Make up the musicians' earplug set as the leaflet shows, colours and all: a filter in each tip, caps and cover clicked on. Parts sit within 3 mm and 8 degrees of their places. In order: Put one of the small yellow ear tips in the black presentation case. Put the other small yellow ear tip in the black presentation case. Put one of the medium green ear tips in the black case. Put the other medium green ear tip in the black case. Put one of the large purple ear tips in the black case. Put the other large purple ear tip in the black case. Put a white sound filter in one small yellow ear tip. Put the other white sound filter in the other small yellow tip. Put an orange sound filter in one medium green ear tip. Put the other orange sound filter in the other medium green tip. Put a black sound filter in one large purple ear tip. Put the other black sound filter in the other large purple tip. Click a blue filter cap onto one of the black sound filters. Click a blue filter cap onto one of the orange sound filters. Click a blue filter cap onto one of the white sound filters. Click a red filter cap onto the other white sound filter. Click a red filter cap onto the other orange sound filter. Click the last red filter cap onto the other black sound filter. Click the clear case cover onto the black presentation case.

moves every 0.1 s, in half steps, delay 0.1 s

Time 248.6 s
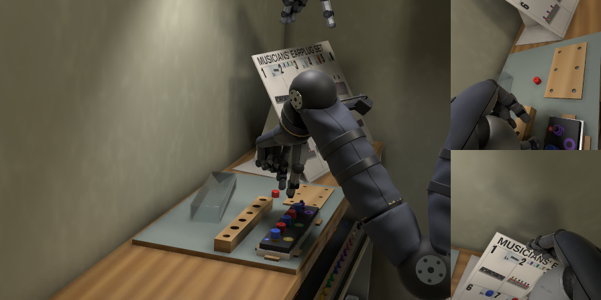C516 R545527604500600500427500568096t515488623i521606624m504606625r487607622l472604602e627503631 L531595535499600505530505405011t515471624i515434626m507456574r490460566l479461560e576603471

L495500558500510502500
L497502560502510502500
L497502558502508500500
L497502556500508500500
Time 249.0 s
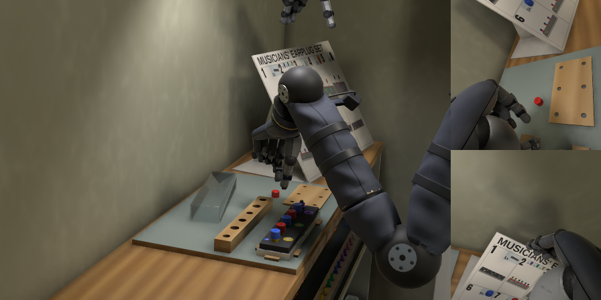C516 R545527604500600500427500568096t515488623i521606624m504606625r487607622l472604602e627503631 L529596548499600505522505403011t515471624i515434626m507456574r490460566l479461560e570603479

L497502552500508500500
L497502548502508500500
L499506540
L501514526
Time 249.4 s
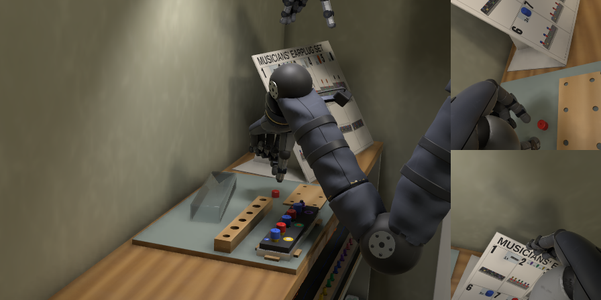C516 R545527604500600500427500568096t515488623i521606624m504606625r487607622l472604602e627503631 L529596560499600505516505401011t515471624i515434626m507456574r490460566l479461560e566601488

L500520514
L500524504
L500520500
hold
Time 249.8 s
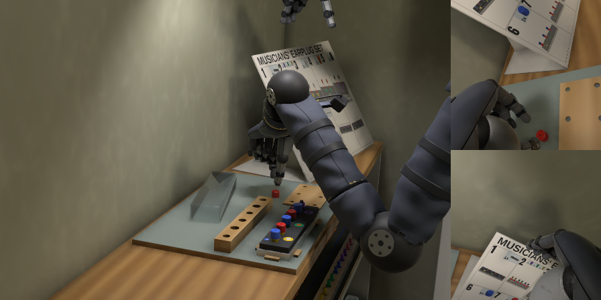C516 R545527604500600500427500568096t515488623i521606624m504606625r487607622l472604602e627503631 L529600564499600505516505401011t515471624i515434626m507456574r490460566l479461560e568602489

hold
hold
L502502498
L502506498
